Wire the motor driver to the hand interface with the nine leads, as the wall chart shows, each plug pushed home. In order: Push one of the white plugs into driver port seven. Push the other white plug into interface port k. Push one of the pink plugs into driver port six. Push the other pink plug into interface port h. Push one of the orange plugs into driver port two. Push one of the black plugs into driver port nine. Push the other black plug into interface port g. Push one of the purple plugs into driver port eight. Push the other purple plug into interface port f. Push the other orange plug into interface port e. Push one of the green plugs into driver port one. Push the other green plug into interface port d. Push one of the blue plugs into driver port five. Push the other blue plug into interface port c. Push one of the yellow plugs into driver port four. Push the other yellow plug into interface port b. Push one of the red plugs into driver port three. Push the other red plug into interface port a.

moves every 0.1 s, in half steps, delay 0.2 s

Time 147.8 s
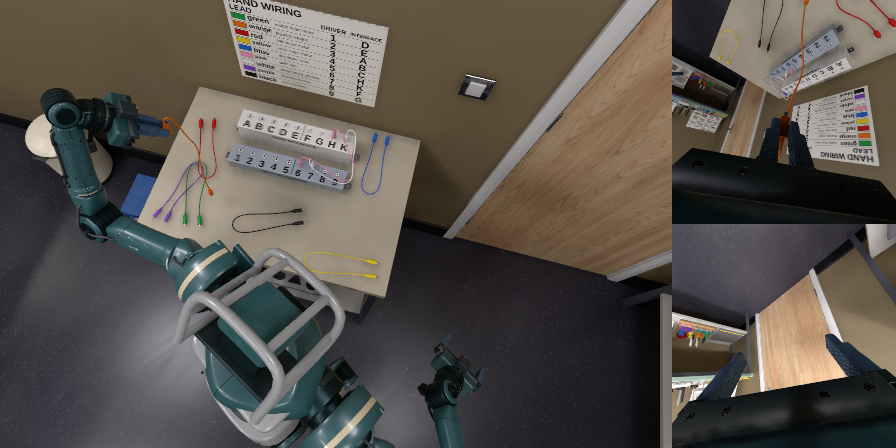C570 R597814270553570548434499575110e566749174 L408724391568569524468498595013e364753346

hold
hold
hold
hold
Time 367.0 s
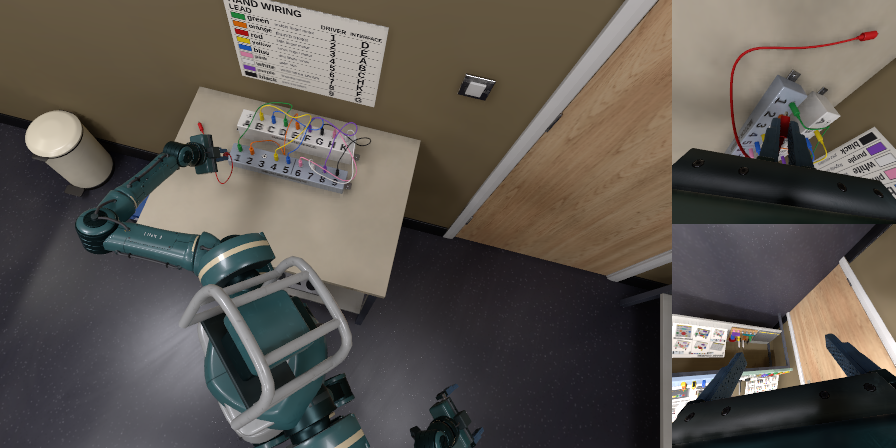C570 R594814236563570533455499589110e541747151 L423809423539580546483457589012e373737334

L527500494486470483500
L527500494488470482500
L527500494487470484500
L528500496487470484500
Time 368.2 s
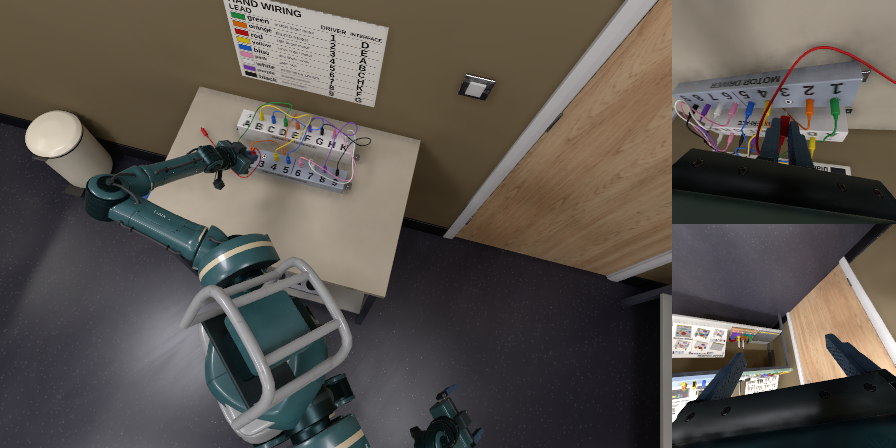C570 R594814236563570533455499589110e541748150 L446810424542575551424498566012e380728350

L506526511
L502520504
L501514502
hold
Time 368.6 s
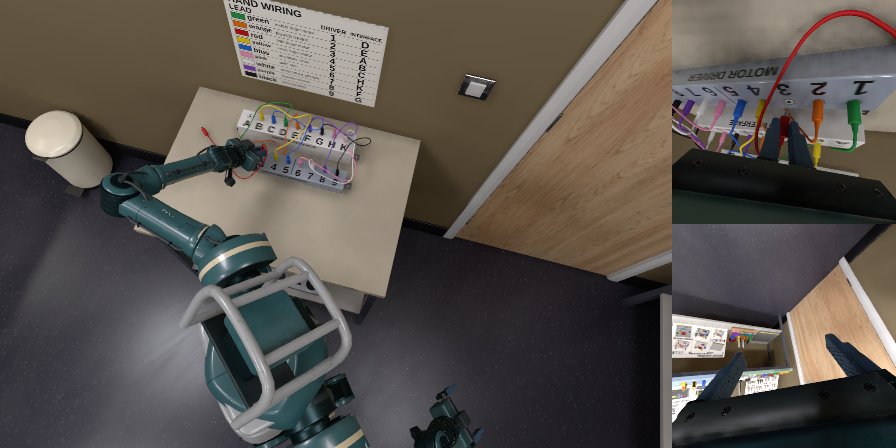C570 R594814236563570533455499589110e541748150 L450818432546570555424499565012e381738356

L500502500
hold
hold
hold
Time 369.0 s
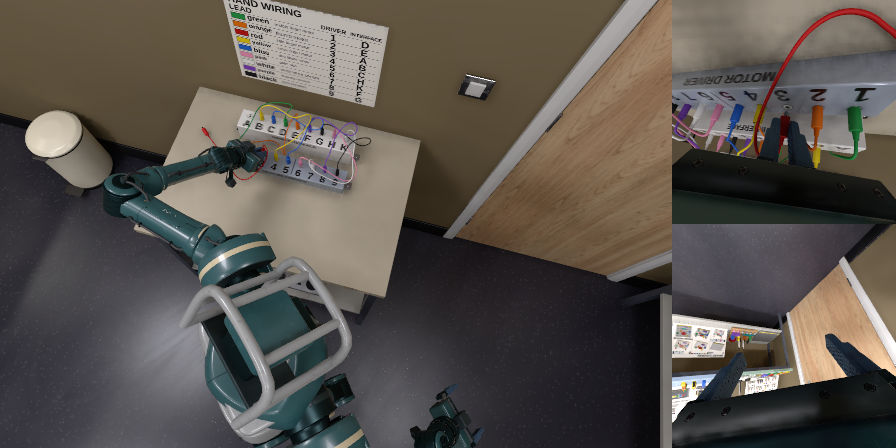C570 R594814236563570533455499589110e541748150 L451819432546570555424499565012e381740357

L498504501
L497508499
L497508499
L498506501
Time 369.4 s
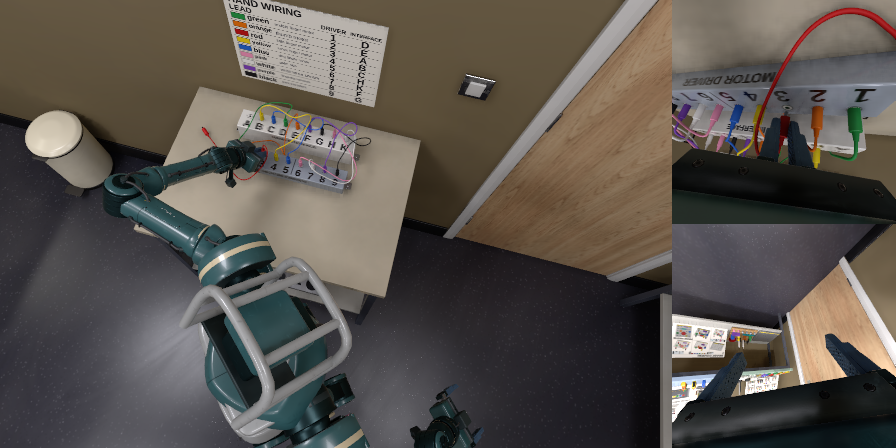C570 R594814236563570533455499589110e541748150 L451820432546570555424499565012e381740357

L500504500
L501506502
L501508502
L501510502
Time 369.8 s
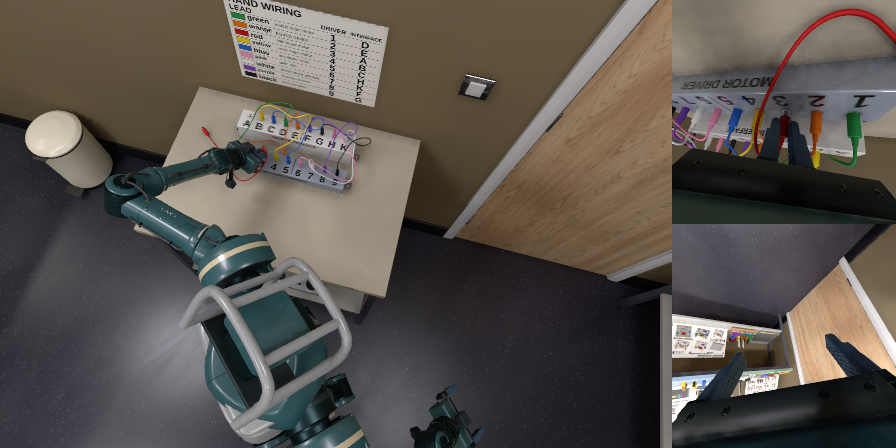C570 R594814236563570533455499589110e541748150 L450821432546570555424499565012e381741357

hold
hold
L500510500
L500512500
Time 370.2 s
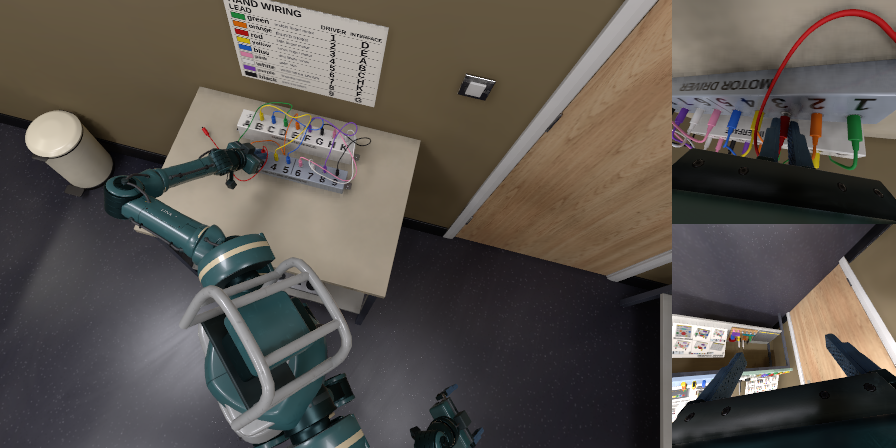C570 R594814236563570533455498589110e541748150 L450822432546570555424499565012e381742357

L500514500
L500516500
L500520500
L500520500
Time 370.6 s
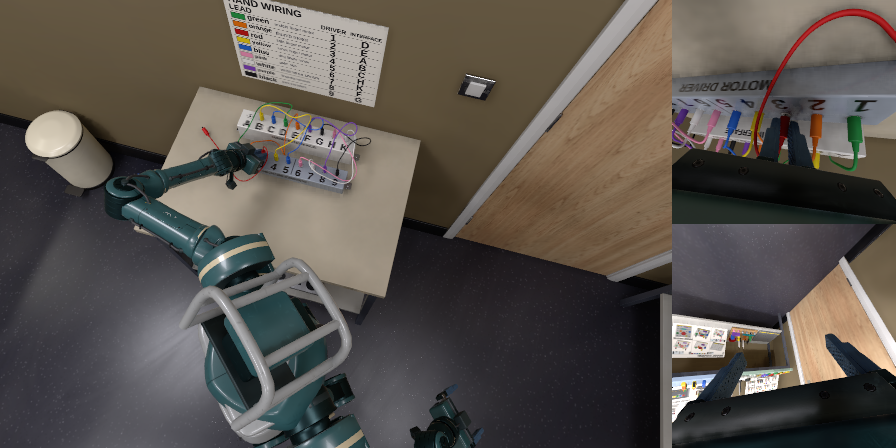C570 R594814235563570533455498589110e541748150 L450822432546569556424499565012e381743357

L500518500
hold
L500518500
hold
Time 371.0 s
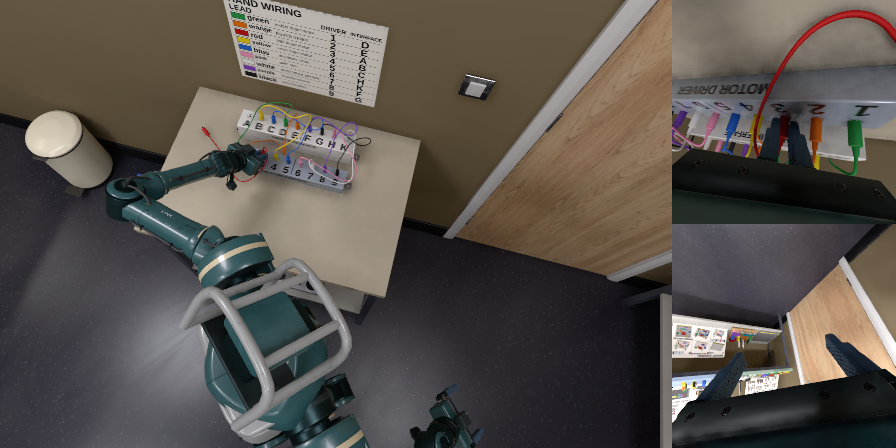C570 R594814235563570533455498589110e541748150 L450824432546569556424498565012e381745356

hold
L500512500
L500504500
L501500502
L501498502
